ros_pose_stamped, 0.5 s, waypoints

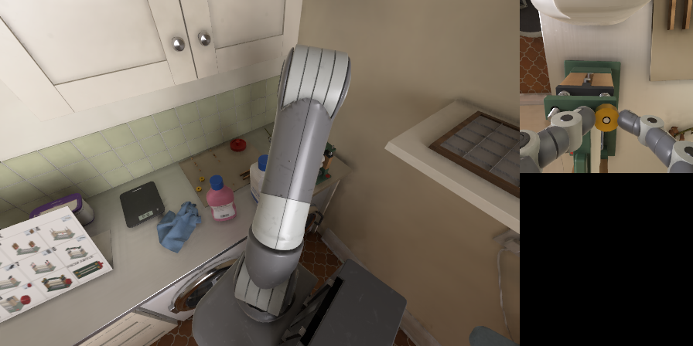R 330 -490 224, 2 0 -100, 94 -33 2, 21, tips 0 -23 175, 30 113 166, 0 21 177, -30 111 168. Base. Head -49 49. Camera -8 98 861, 43 -49 -76, -75 -66 0
pose: {position: {x: 0.3296, y: -0.4895, z: 0.2238}, orientation: {x: 0.815, y: 0.579, z: 0.007, w: 0.008}}
gripper: {position: 0.0210}
thumb: {thumb_x: 0.0000, thumb_y: -0.0232, thumb_z: 0.1750}
index: {index_x: 0.0303, index_y: 0.1130, index_z: 0.1662}
middle: {middle_x: 0.0000, middle_y: 0.0211, middle_z: 0.1770}
ring: {ring_x: -0.0303, ring_y: 0.1112, ring_z: 0.1679}
base: {forward: 0.0000, left: 0.0000, turn_left: 0.000}
head: {pan: -0.849, tilt: 0.860}

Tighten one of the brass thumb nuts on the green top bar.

pose: {position: {x: 0.3299, y: -0.4887, z: 0.2232}, orientation: {x: 0.990, y: 0.131, z: 0.003, w: 0.045}}
gripper: {position: 0.0060}
thumb: {thumb_x: 0.0000, thumb_y: -0.0145, thumb_z: 0.1720}
index: {index_x: 0.0303, index_y: 0.0976, index_z: 0.1749}
middle: {middle_x: 0.0000, middle_y: 0.0069, middle_z: 0.1728}
ring: {ring_x: -0.0303, ring_y: 0.1018, ring_z: 0.1737}
base: {forward: 0.0001, left: 0.0000, turn_left: 0.001}
head: {pan: -0.847, tilt: 0.861}
